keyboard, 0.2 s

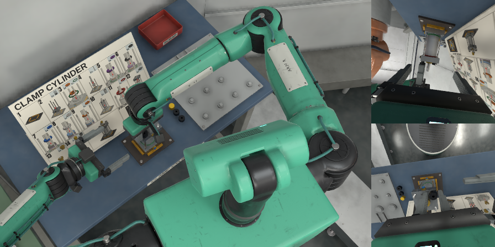R -74 1287 569, -1 100 0, -74 -1 -67, 27. L -168 1298 536, 72 21 66, -67 0 74, 110. Base. Camera 1436, 4 91 42, 100 -4 0

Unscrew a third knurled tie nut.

R> e21
